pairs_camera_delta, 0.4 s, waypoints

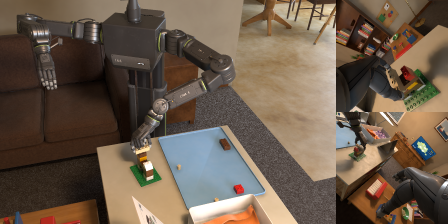R -481 -129 1403, -1 82 57, 38 53 -76, 81, tips 13 -10 103, 18 89 104, 3 90 105, -11 90 102, -24 88 86. L -112 152 1406, 5 90 43, 88 -24 41, 40, tips 12 -1 104, 13 -71 105, 5 -37 57, -8 -33 51, -17 -32 46. Base. Camera 1054, 1 -82 -57

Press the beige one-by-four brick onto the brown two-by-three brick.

R: position x=+0 y=+0 z=+0 thumb thumb_x=+0 thumb_y=+0 thumb_z=+0 index index_x=+0 index_y=+0 index_z=+0 middle middle_x=+0 middle_y=+0 middle_z=+0 ring ring_x=+0 ring_y=+0 ring_z=+0 | L: position x=+2 y=+3 z=+9 rotation rx=-0.1 ry=+1.9 rz=-0.1 grip=-15 thumb thumb_x=+2 thumb_y=-25 thumb_z=-1 index index_x=+2 index_y=+23 index_z=-3 middle middle_x=+0 middle_y=+0 middle_z=+0 ring ring_x=+0 ring_y=+0 ring_z=+1 little little_x=+0 little_y=+0 little_z=+0 | base forward=+0 left=+0 turn_left=+0.0
